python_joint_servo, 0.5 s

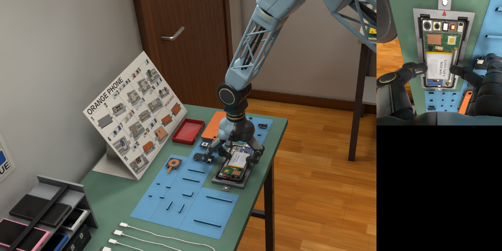R joints 22 52 3 102 -5 26 -14, 683 -223 26, 1 0 -100, 100 -3 1, 49, tips 0 -39 160, 30 111 168, 0 33 160, -30 113 167. Torso joints 605. Camera 310 883 1034, 36 -73 -59, -93 -36 -12
arm.servo_j([0.384, 0.905, 0.051, 1.784, -0.088, 0.447, -0.238])
arm.gripper.move(0.049)
arm.move_thumb(0.000, -0.039, 0.160)
arm.move_index(0.030, 0.111, 0.168)
arm.move_middle(0.000, 0.033, 0.160)
arm.move_ring(-0.030, 0.113, 0.167)
torso.move(0.605)

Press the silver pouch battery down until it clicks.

arm.servo_j([0.393, 0.887, 0.063, 1.795, -0.084, 0.398, -0.244])
arm.gripper.move(0.051)
arm.move_thumb(0.000, -0.038, 0.161)
arm.move_index(0.030, 0.118, 0.163)
arm.move_middle(0.000, 0.036, 0.162)
arm.move_ring(-0.030, 0.119, 0.162)
